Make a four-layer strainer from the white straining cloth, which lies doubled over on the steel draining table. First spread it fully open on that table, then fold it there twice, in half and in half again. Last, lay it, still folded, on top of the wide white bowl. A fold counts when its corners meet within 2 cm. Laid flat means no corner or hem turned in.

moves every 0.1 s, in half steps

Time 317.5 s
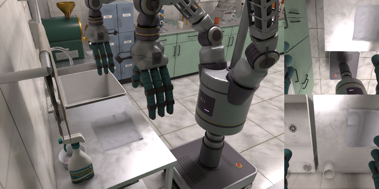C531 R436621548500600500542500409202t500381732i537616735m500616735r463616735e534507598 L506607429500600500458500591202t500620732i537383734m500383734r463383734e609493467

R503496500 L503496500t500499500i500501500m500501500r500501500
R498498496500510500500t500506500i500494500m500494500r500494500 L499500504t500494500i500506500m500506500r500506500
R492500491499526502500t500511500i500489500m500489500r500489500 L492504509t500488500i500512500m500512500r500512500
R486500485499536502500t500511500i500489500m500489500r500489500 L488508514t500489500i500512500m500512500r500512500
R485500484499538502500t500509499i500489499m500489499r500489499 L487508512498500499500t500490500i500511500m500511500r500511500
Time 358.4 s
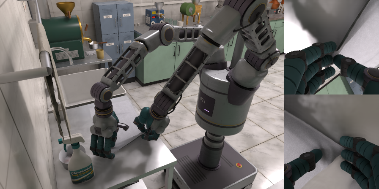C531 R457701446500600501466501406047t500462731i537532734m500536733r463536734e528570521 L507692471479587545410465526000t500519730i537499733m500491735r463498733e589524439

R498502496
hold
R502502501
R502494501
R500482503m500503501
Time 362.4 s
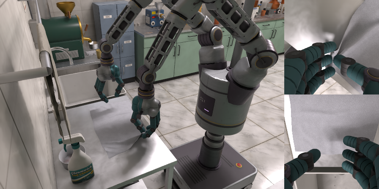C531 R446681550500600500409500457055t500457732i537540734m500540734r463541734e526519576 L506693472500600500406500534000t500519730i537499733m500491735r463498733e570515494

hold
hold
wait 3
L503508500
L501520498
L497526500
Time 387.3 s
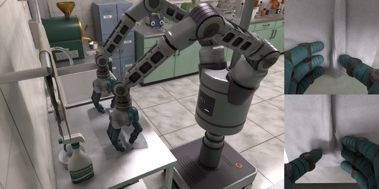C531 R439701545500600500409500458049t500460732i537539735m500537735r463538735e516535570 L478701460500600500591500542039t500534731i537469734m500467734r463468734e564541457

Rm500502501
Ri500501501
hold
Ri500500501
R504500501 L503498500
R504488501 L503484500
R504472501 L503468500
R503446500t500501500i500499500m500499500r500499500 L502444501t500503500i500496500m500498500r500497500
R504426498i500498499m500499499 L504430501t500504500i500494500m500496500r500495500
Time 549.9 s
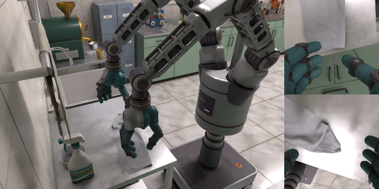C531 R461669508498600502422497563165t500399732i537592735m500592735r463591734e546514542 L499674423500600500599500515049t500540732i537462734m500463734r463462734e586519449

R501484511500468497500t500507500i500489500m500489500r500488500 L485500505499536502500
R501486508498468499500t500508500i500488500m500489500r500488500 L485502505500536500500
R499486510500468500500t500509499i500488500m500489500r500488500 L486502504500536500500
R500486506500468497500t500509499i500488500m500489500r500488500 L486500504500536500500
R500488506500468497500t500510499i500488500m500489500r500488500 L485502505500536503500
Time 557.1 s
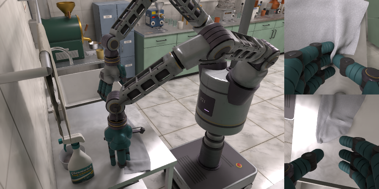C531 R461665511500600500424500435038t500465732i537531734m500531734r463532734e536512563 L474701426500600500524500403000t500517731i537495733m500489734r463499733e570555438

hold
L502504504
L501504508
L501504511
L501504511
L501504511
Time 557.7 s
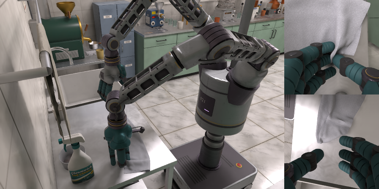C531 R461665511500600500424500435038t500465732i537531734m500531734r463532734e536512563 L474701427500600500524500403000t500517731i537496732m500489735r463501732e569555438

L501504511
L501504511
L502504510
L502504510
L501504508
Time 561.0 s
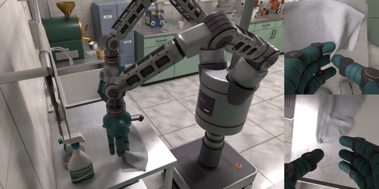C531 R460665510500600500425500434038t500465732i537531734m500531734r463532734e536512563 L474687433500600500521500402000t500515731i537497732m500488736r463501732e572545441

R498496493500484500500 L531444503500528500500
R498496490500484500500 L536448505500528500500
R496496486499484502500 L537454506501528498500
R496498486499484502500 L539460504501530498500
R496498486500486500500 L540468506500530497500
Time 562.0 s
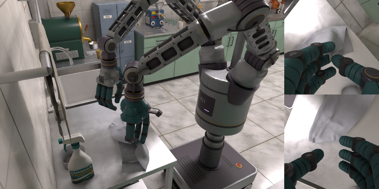C531 R458665502500600500446500416038t500465732i537531734m500531734r463532734e533517560 L494672435499600499465499406000t500515731i537497732m500488736r463501732e592527435

R500500463500486500500 L559498511500536497500
R501500456499486502500 L560498510500536497500
R504500453499486502500 L560500513503536497500
R506500450499488502500 L560500513503536497500
R506500447499490502500 L562502511501536498500
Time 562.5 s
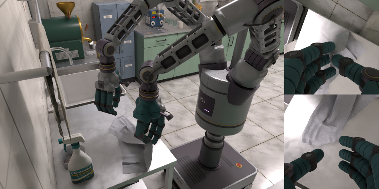C531 R458665490501600501458501409038t500465732i537531734m500531734r463532734e531522554 L509673437499600499436499423000t500515731i537497732m500488736r463501732e602521431

R507502446499492502500 L559502511501536498500
R512502444499494502500 L556504512504536501500
R514502441499494502500 L553510509507536501500
R517502438 L552520508509536502500
R518502436499496502500 L553526506510538504500
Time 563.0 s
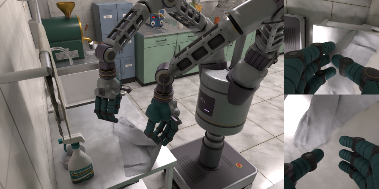C531 R461667474501600501463501407038t500465732i537531734m500531734r463532734e531529544 L523676439497600503414499449000t500515731i537497732m500487736r463501732e613518427

R521504433 L552532508510538506500
R526504427499496502500 L549532508510536506500
R528506421 L545530510509532505500
R528508421496498502500 L537526506506526502500
R533512425496498502500 L522516506504516501500
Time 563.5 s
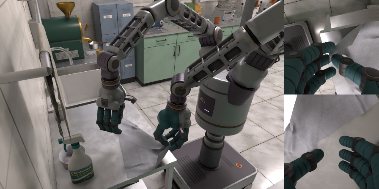C531 R467669454501600501465501406038t500465732i537531734m500531734r463532734e534537531 L535685441494599511402496479000t500515731i537497732m500487736r463501732e622522419

R532514433 L510506504503508500500
R535518435
R534524439
R537534442
R539538443
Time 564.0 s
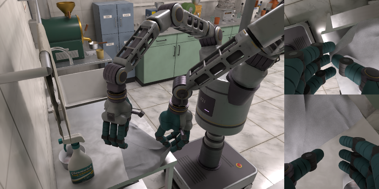C531 R476675436500600501466501406038t500465732i537531734m500531734r463532734e538547520 L536686441494599513402496482000t500515731i537497732m500487736r463501732e623523417

R540544445 L503496503
R542546446
R542552449
R539550455
R528532474
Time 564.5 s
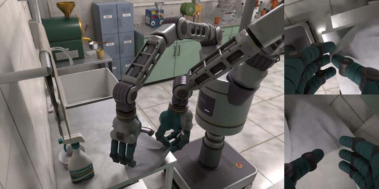C531 R486689421500600501466501406038t500465732i537531734m500531734r463532734e543561509 L536686441494599513402496482000t500515731i537497732m500487736r463501732e623523417

R512508492
hold
L500496503
R500498506 L500498503
hold
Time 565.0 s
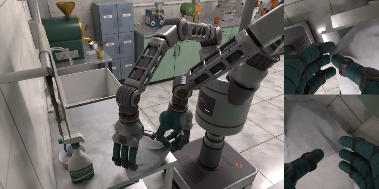C531 R488690420500600500466500406038t500465732i537531734m500531734r463532734e543561508 L536686441494599513402497482000t500515731i537497732m500487736r463501732e623523417

hold
R500496506500500500500 L500498503
hold
hold
hold
hold
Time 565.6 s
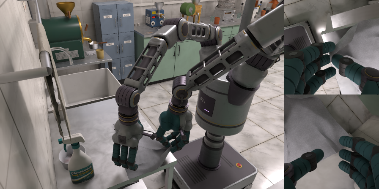C531 R487691420500600500466500406038t500465732i537531734m500531734r463532734e543561508 L536686441494599513402497482000t500515731i537497732m500487736r463501732e623524417

hold
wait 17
R505510497500502500500
R509524492500506500500
R509530492500506500500
R505524494499506502500
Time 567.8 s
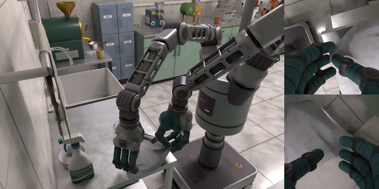C531 R488695419500600501463501407038t500465732i537531734m500531734r463532734e544565506 L536686441494599513402497482000t500515731i537497732m500487736r463501732e623524417

R505520497
R504518501
R502514501
R500512503
R502512504
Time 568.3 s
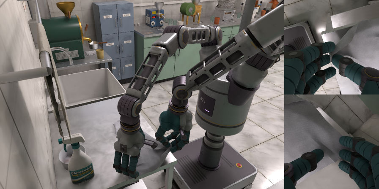C531 R489701418500600500462500408038t500465732i537531734m500531734r463532734e544569505 L536686441494599513402497482000t500515731i537497732m500487736r463501732e623523417

R502508504
R502506504i500501501
Rm500501501
Rt500500501i500502501
Rm500502501
Rt500502501i500499501m500499501r500498501
Rt500505500i500496500m500496500r500496500
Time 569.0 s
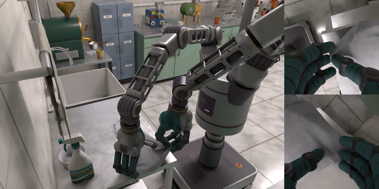C531 R489701418500600500462500408037t500466732i537531734m500531734r463531734e544569505 L536686441494599513402497482000t500515731i537497732m500487736r463501732e623524417

Rm500495500r500495500
Rt500505500i500495500m500495500r500494500
Rt500505500i500496500m500495500r500495500
Ri500496500m500496500r500495500
Rt500504500i500496500m500496500r500494499
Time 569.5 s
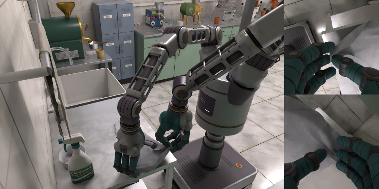C531 R489701418500600500462500408022t500473731i537524734m500523734r463524735e544570505 L536686441494599513402497482000t500515731i537497732m500487736r463501732e623524417

Rt500504501i500496501m500496501r500495500
Rm500496501r500495500
Rt500504500i500496500m500496500r500496500
Rt500505500i500495500m500495500r500495500
Rm500495500r500495500
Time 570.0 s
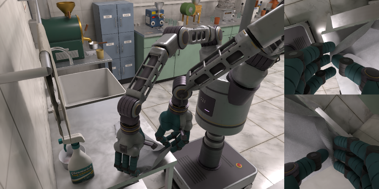C531 R489701418500600500462500408010t500478731i537518734m500517734r463517734e544570505 L536686441494599513402497482000t500515731i537497732m500487736r463501732e623524417

Rt500504500i500496500m500496500r500495500
Rt500504500i500496500m500496500r500495500
Rm500496500r500495500
Rt500503501i500497501m500496501r500495500
Rt500498501i500497501m500496500r500495500
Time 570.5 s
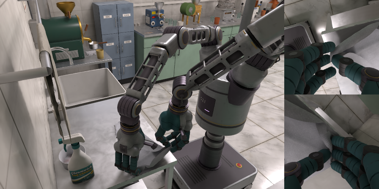C531 R489701418500600500462500408000t500483731i537512734m500511735r463509735e544569505 L536686441494599513402497482000t500515731i537497732m500487736r463501732e623524417

Ri500496501m500499500r500495500
Ri500495500r500497500
Rt500501500i500500499m500499500r500500499
Rt500505499i500500499m500497499r500499499
Rt500509497i500498498m500495498r500497498
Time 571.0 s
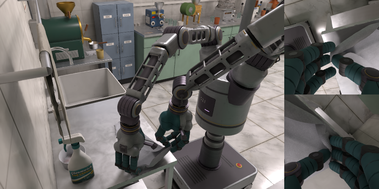C531 R489701417500600500462500408000t500483732i537508734m500511735r463505734e544569505 L536686441494599513402497482000t500515731i537497732m500487736r463501732e623524417

Rt500511496i500496499m500493498r500496499
R503508505t500510496r500496499
R505508510r500498499
R505508512
R505508512
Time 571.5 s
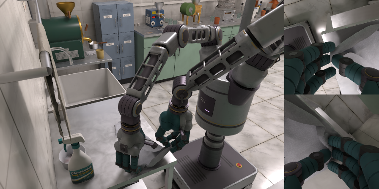C531 R489701418499600500462499408000t500484731i537504733m500512735r463501732e544568506 L536686441494599513402497482000t500515731i537497732m500487736r463501732e623524417

R505508512
R505508512
R507508514
R507508514
R507508514
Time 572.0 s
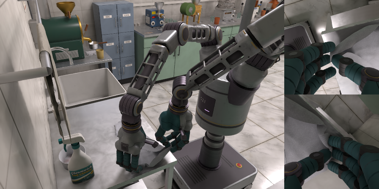C531 R490701420499600499462499408000t500484731i537504733m500512735r463501732e544565506 L536686441494599513402497482000t500515731i537497732m500487736r463501732e623524417

R507508514
R507508514
R505508512
R505508512
R507508514
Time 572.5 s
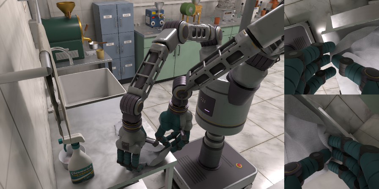C531 R490701421499600499462499408000t500484731i537504733m500512735r463501732e544563507 L536686441494599513402497482000t500515731i537497732m500487736r463501732e623524417

R505508512
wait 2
R502506507
R502502507
R502498507
R502490507
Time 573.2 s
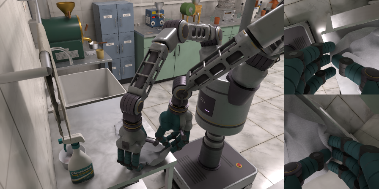C531 R491701422500600500462500408000t500484731i537504733m500512735r463501732e544562507 L536686441494599513402497482000t500515731i537497732m500487736r463501732e623524417

R503478505m500492497
R502464504
R502454504r500499500
R502446504m500491497
R502442501
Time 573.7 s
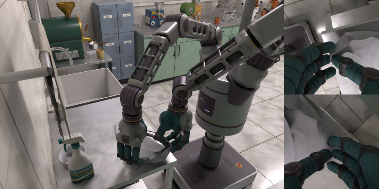C531 R491691422499600500462499408000t500485731i537504733m500512735r463500732e544556509 L536686441494599513402497482000t500515731i537497732m500487736r463501732e623524417

R502460501
Rt500509496
hold
hold
hold
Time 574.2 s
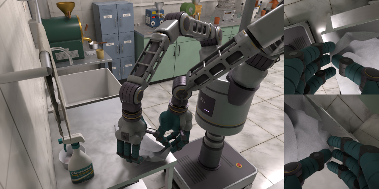C531 R491688422500600500462500408000t500485731i537504733m500512735r463500732e545554510 L536686441494599513402497482000t500515731i537497732m500487736r463501732e623524417

hold
R503494503
R503492503
hold
hold
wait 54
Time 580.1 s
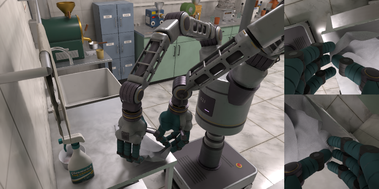C531 R491687422500600500462500408000t500485731i537504733m500512736r463500732e545554510 L536686441494599513402497482000t500515731i537497732m500487736r463501732e623524417

R493462505497500500500 L498462506502500501500
R486426507493498499500 L494428510503500503500
R480402511490498499500 L491408516503500503500
R480406517491498498500 L489414522506500502500
R477412517491496498500 L485418524507500501500
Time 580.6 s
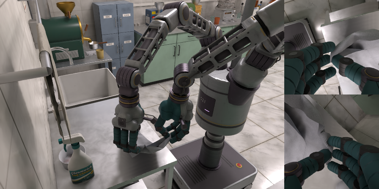C531 R487671423500600494463494407000t500485731i537504733m500512736r463500732e544543517 L534670444492599515402495482000t500515731i537497732m500487736r463501732e630516421

R476416519494496498500 L485418524507500501500
R476414524494498498500 L484416528507500501500
R479412527494498498500 L484416531509500502500e519490503
R477412530493498499500 L483416535509502502500e520506489
R475414532493498499500 L481416534507502504500e519506490
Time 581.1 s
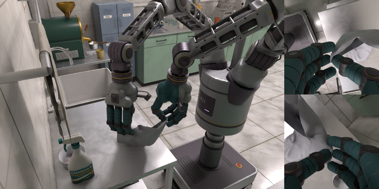C531 R481649429500599487466488407000t500485731i537504733m500512736r463500732e542530529 L530649450490597520402494482000t500515731i537497732m500487736r463501732e637510424

R474414536494498498500 L479414537509500502500
R472410542494500498500 L475412544510500504500e507502495
R468408549494500498500 L472410550510500504500e503510487
R467408553491500498500 L471410554510500504500
R466410558493500496500 L470410559513502503500
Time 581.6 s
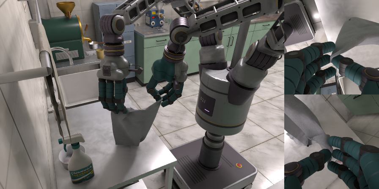C531 R473626439501598480466482408000t500485731i537504733m500513736r463500732e540518543 L523627461486595526402491481000t500515731i537497732m500487736r463501732e641507426

R463412564494500498500 L466412563513502503500
R463416564494500498500 L465416565512500505500
R465420565494500498500 L466420566510500504500
R466428566496500499500 L468424567510500504500
R466436566496500499500 L471432567507502504500
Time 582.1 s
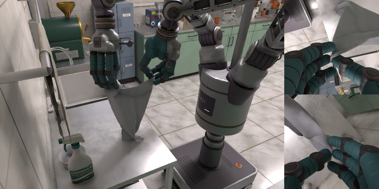C531 R464605455502597474466476409000t500485731i537504733m500513736r463500732e540510559 L515606477483592534403490480000t500515731i537497732m500487736r463501732e638505429

R471446564497500497500e494494532 L471444564506502502500
R472452563497500497500e494496529 L471450564506500502500
R472454560496500499500e492498530 L472454563506500502500
R473458561 L473456561
R475460563497500497500 L476460561503500503500
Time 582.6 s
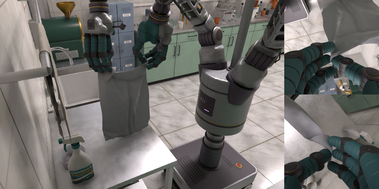C531 R456593471502595470466472410000t500485731i537504733m500513736r463500732e540506570 L507593493483591538403490480000t500515731i537497732m500487736r463501732e631504433

R474462560496500499500 L473462561503500503500
R474466560 L473468561503500503500
R474472560498500499500 L474472560
R474478560498500499500 L474478557503500503500
R476484558498500499500 L477482554
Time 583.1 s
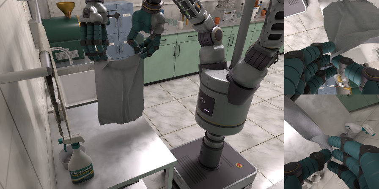C531 R449585486503594466466469411000t500485731i537504733m500513736r463500732e539505580 L500586509482590539403490480000t500515731i537497732m500487736r463501732e621504437

R485490535 L487488536
R497492513
hold
R507496495 L505496494
R504498498
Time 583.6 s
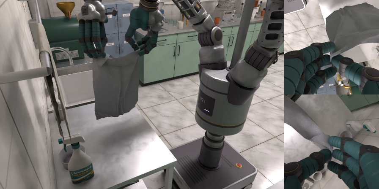C531 R446584491503594466466469411000t500485731i537504733m500513736r463500732e538505582 L498584513482590540403489480000t500515731i537497732m500487736r463501732e618505438

L502496501
R502498501
R503498500 L503494503
hold
hold
